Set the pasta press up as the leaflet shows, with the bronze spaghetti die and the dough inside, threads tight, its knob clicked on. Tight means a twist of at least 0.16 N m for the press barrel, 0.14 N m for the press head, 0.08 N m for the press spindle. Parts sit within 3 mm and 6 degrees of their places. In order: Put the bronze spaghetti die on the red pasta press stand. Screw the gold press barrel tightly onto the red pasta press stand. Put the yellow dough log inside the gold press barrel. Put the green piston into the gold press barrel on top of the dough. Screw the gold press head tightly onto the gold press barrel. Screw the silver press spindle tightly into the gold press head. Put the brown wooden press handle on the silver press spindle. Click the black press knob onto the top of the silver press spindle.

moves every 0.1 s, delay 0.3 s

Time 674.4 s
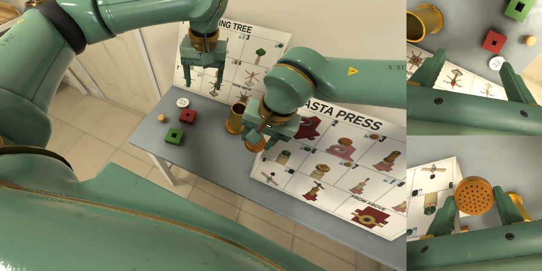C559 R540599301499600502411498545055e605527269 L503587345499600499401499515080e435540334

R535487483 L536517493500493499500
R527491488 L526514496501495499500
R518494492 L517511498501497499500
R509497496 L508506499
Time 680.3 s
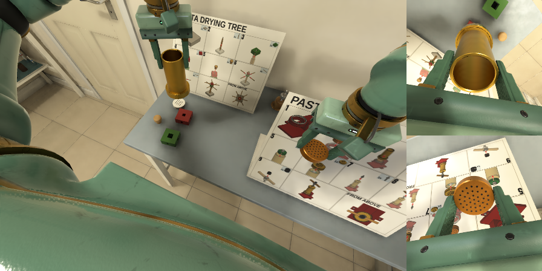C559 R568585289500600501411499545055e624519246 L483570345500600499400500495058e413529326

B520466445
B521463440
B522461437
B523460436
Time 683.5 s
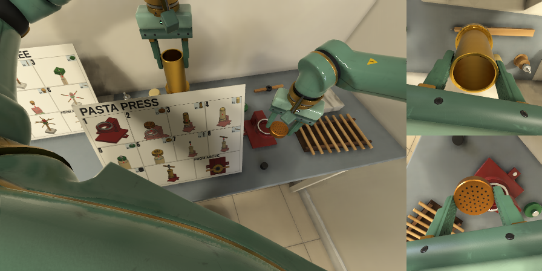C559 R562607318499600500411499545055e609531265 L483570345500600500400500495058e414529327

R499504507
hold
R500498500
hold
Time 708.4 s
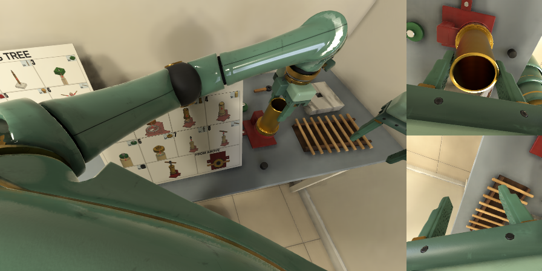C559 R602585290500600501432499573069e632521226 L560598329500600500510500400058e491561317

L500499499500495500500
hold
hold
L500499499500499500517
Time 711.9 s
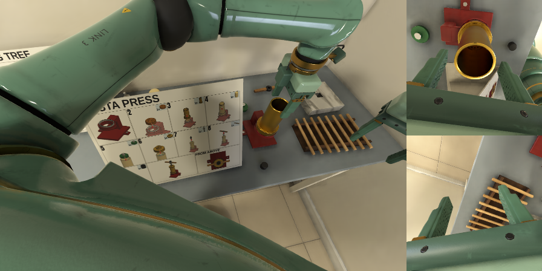C559 R602585290500600501432499573069e632521226 L560590329500600500506500400074e487532325

L466476513500478500500
L458477516500473500500
L455477518500470501500
L454477518499470501500
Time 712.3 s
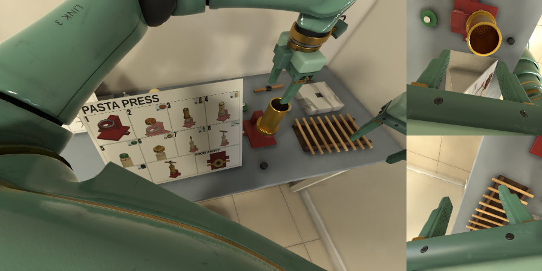C559 R602585290500600501432499573069e632521226 L552578332501600501522500402068e481523327

L455478517499471500500e459475501
L460481515500474500500e463478498
L468485512500479501500
L478493508499485501500
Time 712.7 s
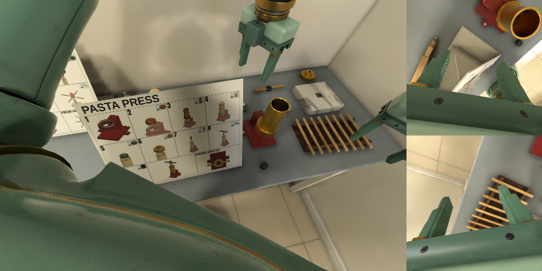C559 R602585290500600501432499573069e632521226 L535569338501600501557500418068e463513331

L485500505499490501500
L487505505500491501500
L485508506500490500500
L477514509500486500500
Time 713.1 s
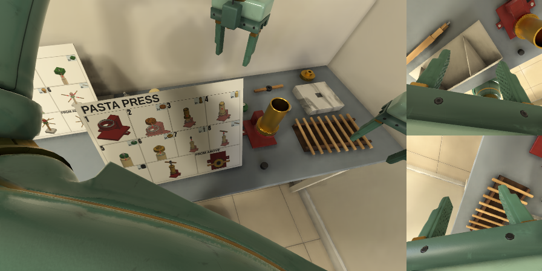C559 R602585290500600501432499573069e632521226 L521563344501600500581500442068e450506330

L469522511500481500500
L463527514500476500500
L459529516500473500500
L458530516500472500500e468512497
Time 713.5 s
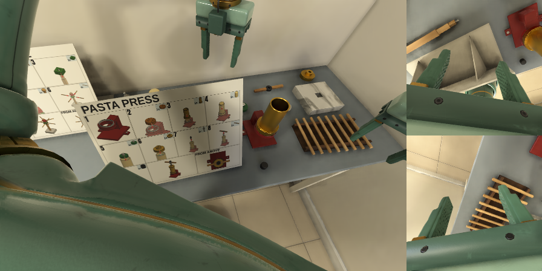C559 R602585290500600501432499573069e632521226 L512568348500600500591500459068e443508330

L458530516500473500500e469511495
L458530516500473500500e472513495
L457531516500472500500
L457530516500473500500
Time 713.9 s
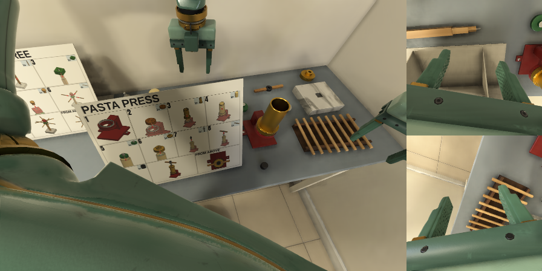C559 R602585290500600501432499573069e633521226 L497580354500600500600500493068e429514330

L458530516500473501500
L458530516500472501500
L459529516501473500500
L462527515501475500500
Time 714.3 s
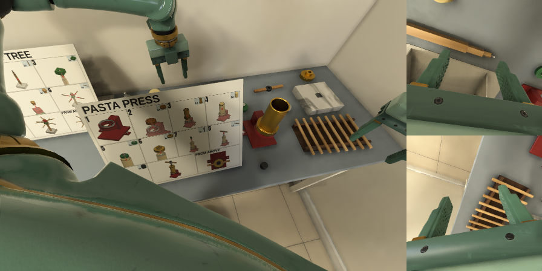C559 R602586290500600501432499573069e633521226 L476596362501600500592500540068e416521327

L466524513500478500500
L474518510500484500500
L483511507501489500500
L492505503501494501500
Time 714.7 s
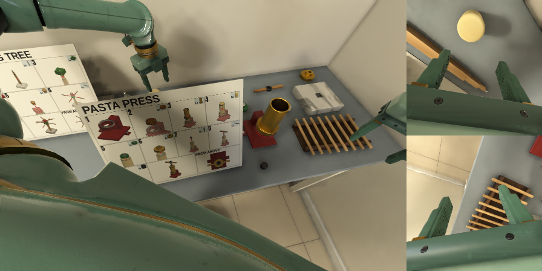C559 R602586290500600501432499573069e633521226 L458609369500600500569500573068e408527324

hold
hold
hold
hold
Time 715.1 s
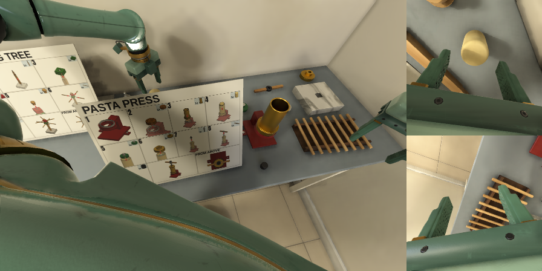C559 R602586290500600501432499573069e633521226 L452613371500600500557500582068e406530323

L500504500
L501510500
L501516500
L501518500500500499500
L500515499
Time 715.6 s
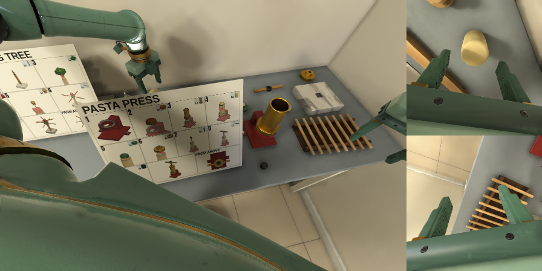C559 R602586290500600501432499573069e633521226 L452614372500600501557500582068e406531323

L500511500
L500506500
hold
hold
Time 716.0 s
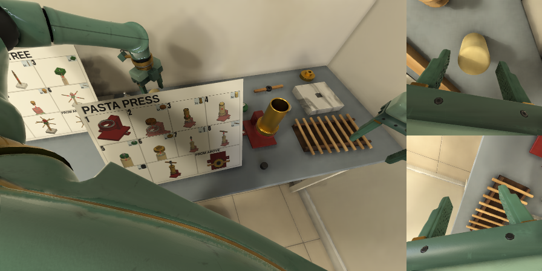C559 R602586290500600501432499573069e632521226 L452621372500600500558500582068e408534324

L500499499500500500474
hold
hold
hold
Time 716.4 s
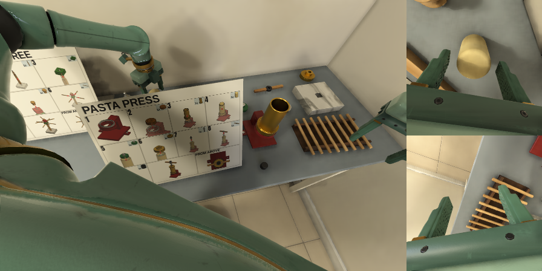C559 R602586290500600501432499573069e632521226 L452623372500600500557499582068e408534324

hold
L500499500500500500494
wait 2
L500491499
L500481499
L502475498
L505473497
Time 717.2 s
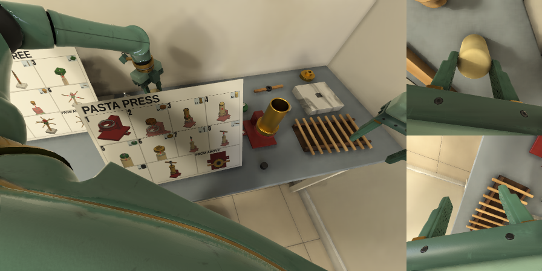C559 R602586290500600501432499573069e633521226 L452623372500600500557500582046e408534324

L510471496
L515470494
L524468491
L532467487
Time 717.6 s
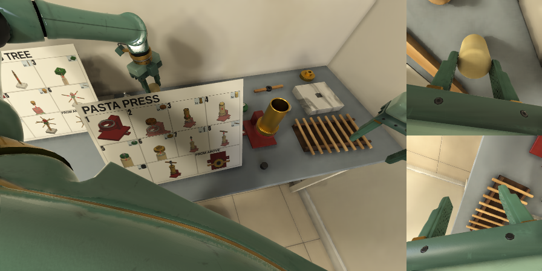C559 R602586290500600501432499573069e633521226 L453613371500600501557499582046e406531323

L537467484
Re501500500 L539468484e521479508
L540468484e526477508
L540468484
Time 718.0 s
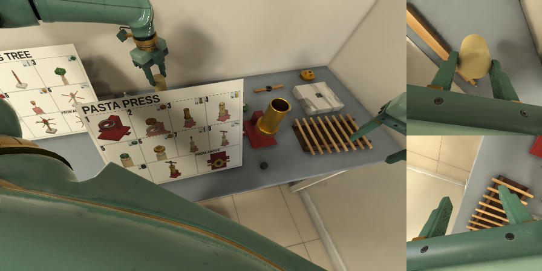C559 R602586290500600501432499573069e633521226 L462601368500600501557499582046e408525324

L539468485
L538466485
L538467484
L539467484
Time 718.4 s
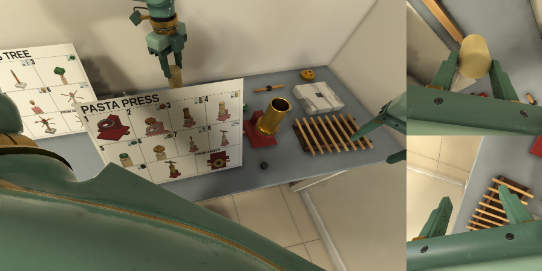C559 R602585290500600501432499573069e632521226 L481585360500600500557500582046e418515326

L539467485
L538468485e534477496
L538468485e534478494
L537468485e534480492
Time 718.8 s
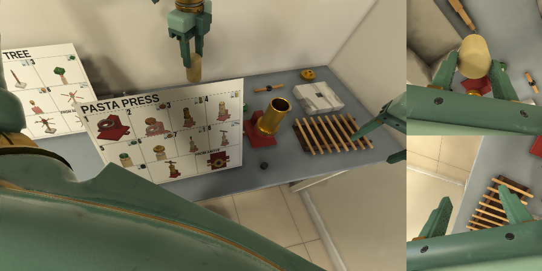C559 R602585290500600501432499573069e632521226 L498571353500600500557500582046e431506328

L532472486
L526478488
L518485492
L512491495
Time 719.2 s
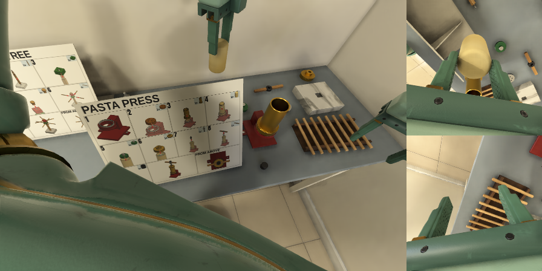C559 R602585290500600501432499573069e632521226 L515557347500600500557500582046e446496325

L511493495
L515494493
L523496490e521503499
L530500487e529506499
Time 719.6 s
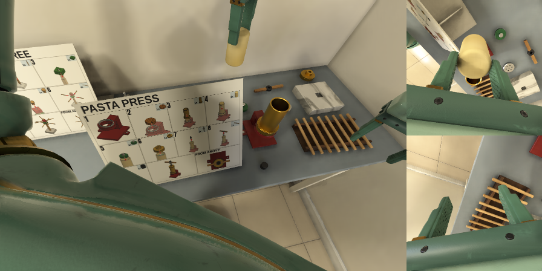C559 R602585290500600501432499573069e632521226 L524550343500600500557500582046e454493323

L534511486
L536522485
L536530485
L534533486
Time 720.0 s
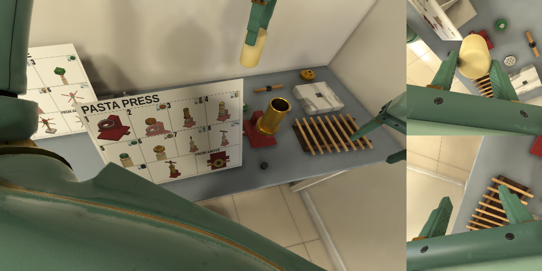C559 R602585290500600501432499573069e633521226 L532548340500600500557500582046e464494322

L532532487e529527500
L529528488
L522521491
L515514494
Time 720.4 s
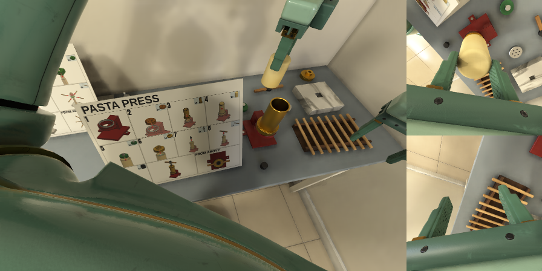C559 R602585290500600501432499573069e632521226 L549561333500600500557500582046e478501321

L507507497
hold
hold
hold
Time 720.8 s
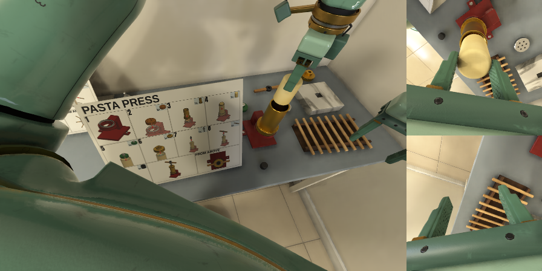C559 R602586290500600501432499573069e632521226 L560571329500600500557500582046e488510319

L499500499
L499502498
L499506499
L499509499
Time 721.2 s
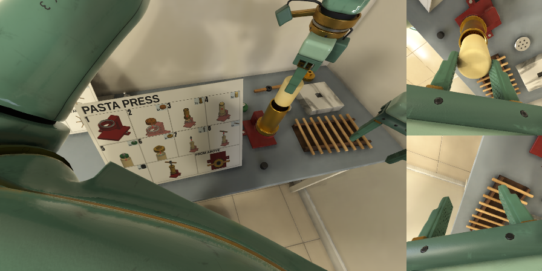C559 R602586290500600501432499573069e632521226 L560572329500600500557500582046e489510319

L499509499
L499509500
L499513500
L499517500
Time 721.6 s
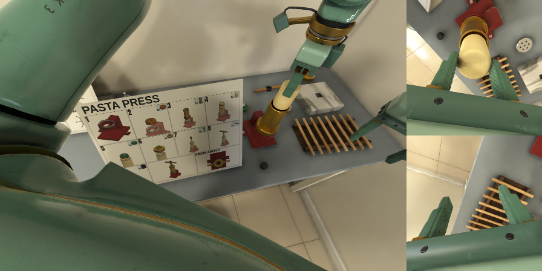C559 R602586290500600501432499573069e632521226 L560575329500600500558500582046e488512320

L499518500
L499518499
L500516499
L500514499
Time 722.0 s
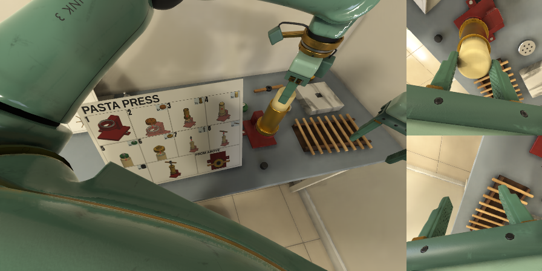C559 R602586290500600501432499573069e632521226 L560581329500600500557500582046e489515321

L500507499
L499502499500500500516
hold
hold
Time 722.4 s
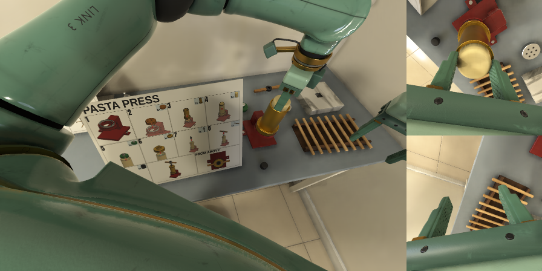C559 R602586290500600501432499573069e632521226 L560589329500600500558500582046e489519322

L500500500
hold
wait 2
L499490500
L498481500e497486498
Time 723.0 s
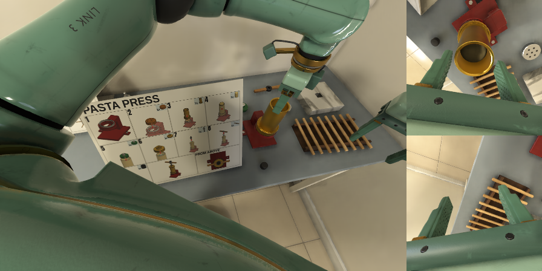C559 R602586290500600501432499573069e632521226 L560589329500600500558500582062e489520322

L493477501500498500500
L486476503500495500486
L474476507500492500500
L464478510500488500500
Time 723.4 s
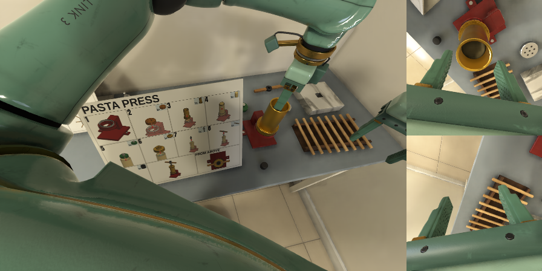C559 R602585290500600501432499573069e632521226 L559584329500600500557500582062e488517321

L458479511499486501500
L455478511499485501500e458477505
L454478512500485500500e456477502
L453480512500485501500
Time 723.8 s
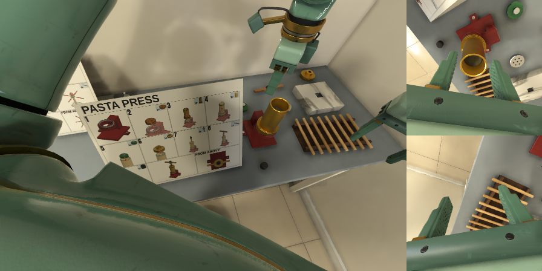C559 R602585290500600501432499573069e632521226 L549575332501600501547499588048e477508324

L456485511499485501500
L462490510499487501500
L471495507500491501500
L480498505500494501500
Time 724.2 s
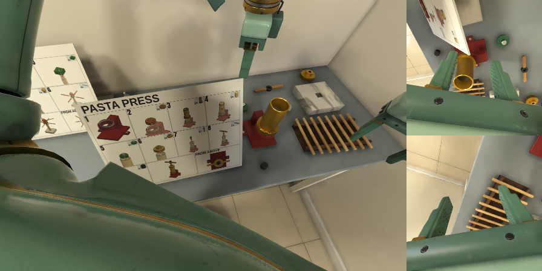C559 R602585290500600501432499573069e633521226 L527565338501600501523499597048e458499326

L485500504500495501500
L486501504500495501500
L479503506500493500500
L469506508500490500500
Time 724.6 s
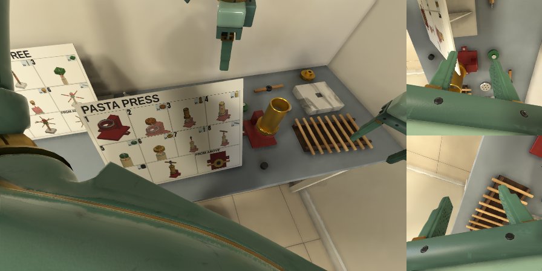C559 R602585290500600501432499573069e633521226 L516563341500600500510500599048e446497325

L460512510500487500500e467504497
L456517511500486500500e462512498
L455521511499485500500e460523500
L455524512499485501500
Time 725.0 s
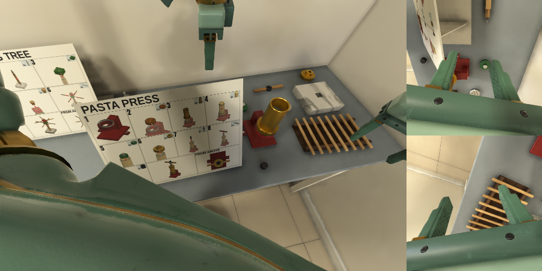C559 R602585290500600501432499573069e632521226 L504565344500600501497499600048e437498325

L456524512500485501500e462526495
L456524511501485500500
L456524511500485500500
L456524511500485501500e469526489
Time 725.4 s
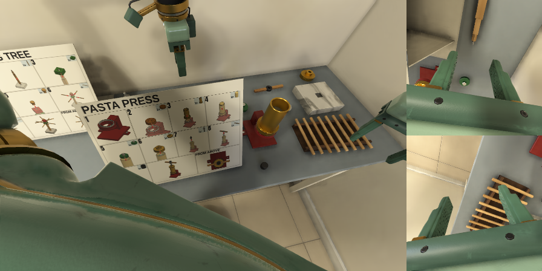C559 R602585290500600501432499573069e633521226 L485575349500600500474500597048e420505324

L456524512500486501500
L455524513500486500500
L456524512500485500500
Re501500500 L456524511500485501500e479521484
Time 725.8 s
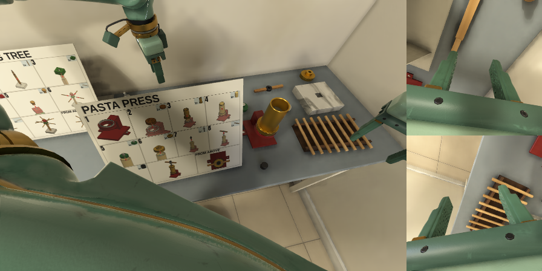C559 R602585290500600501432499573069e633521226 L465587354500600500453500588048e405517320

L456524511501485501500
L456523512501485500500
L459521511500487500500
L464519509500489501500
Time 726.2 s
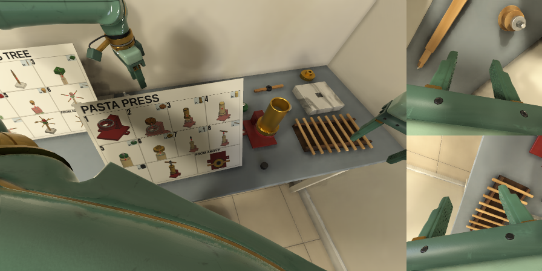C559 R602585290500600501432499573069e633521226 L448596359500600499436501577048e394526313

L474514507501491501500
L482509505501494500500
L491503503500497500500
hold
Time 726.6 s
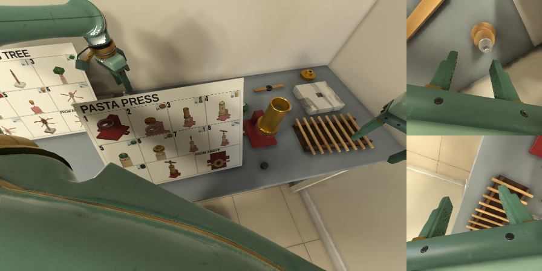C559 R602584290500600501432499573069e632520225 L428606364500600500421500561048e388532307

hold
hold
hold
L499508500
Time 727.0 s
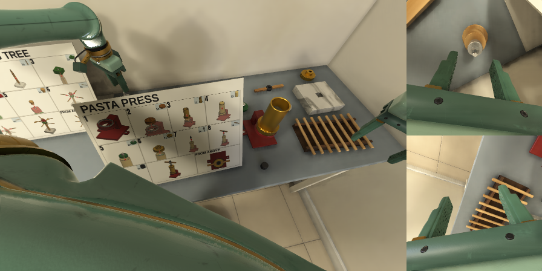C559 R602584290500600501432499573069e632520226 L425607365500600500418500558048e387532306

L499518500
L499524500
L499526500
L499524500
L500519499
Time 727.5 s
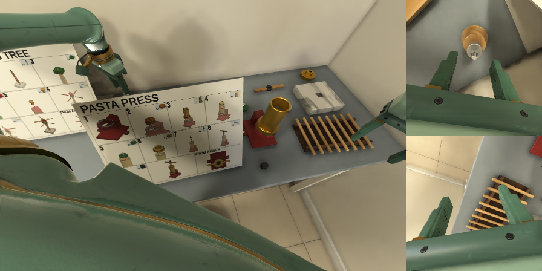C559 R602584290500600501432499573069e632520226 L425611365500600500418500558048e388533307

L500510499
hold
L500499500
L500499500501500500460
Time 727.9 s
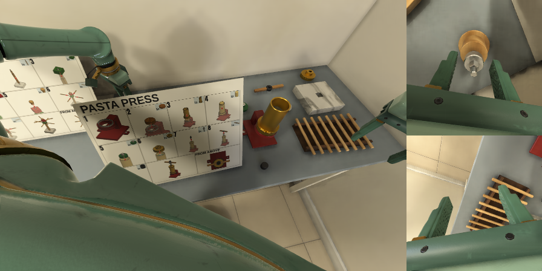C559 R602584290500600501432499573069e632520226 L425621365500600499419500558048e390535310

L500499500500500500460
L500499499500500500466
hold
hold
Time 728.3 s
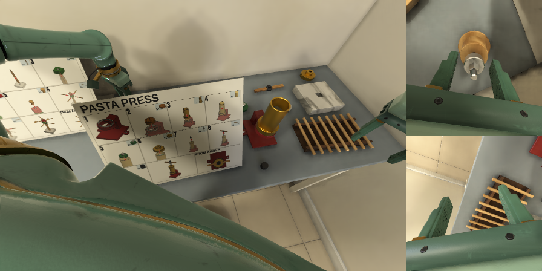C559 R602584290500600501432499573069e632520226 L425623365500600500419500558033e390535310

hold
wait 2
R496501506 L500491500
R491503513 L500482500
R485504521 L500477500
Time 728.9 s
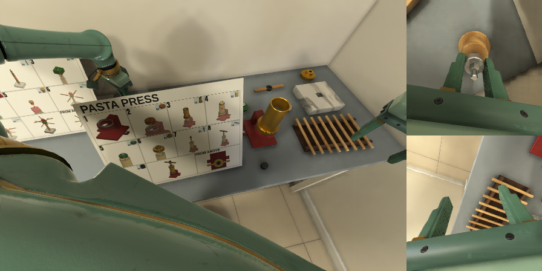C559 R602584290500600501432499573069e632520225 L425623365500600500419500558027e390535310

R481504526 L500474500
R480505528 L500473500
R480505527 L500472499
R484504522 L500469499
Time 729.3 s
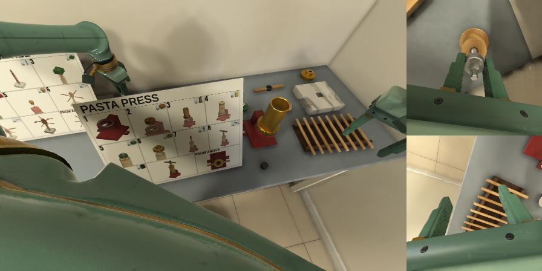C559 R599585294500600501432499573069e630520232 L425618365500600500419500558027e389534308

R490502514 L500465500
R496501506 L501458500
R499500501 L501452499
L501450499
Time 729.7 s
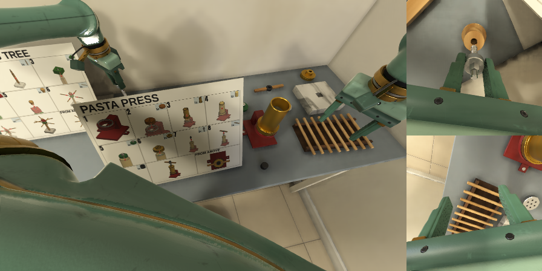C559 R590588307500600500432500573069e624521245 L425604365500600500418500558027e386533305

L500449500
L500449500e504486503
L500450500e506483504
L501454500
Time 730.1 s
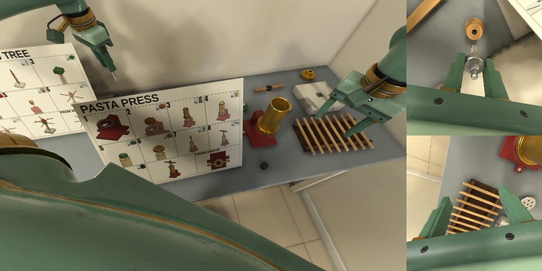C559 R588588308500600501432500573069e623521247 L425586365500600501419500558027e385530304

L501459500
L501468500
L500479500
L500489500
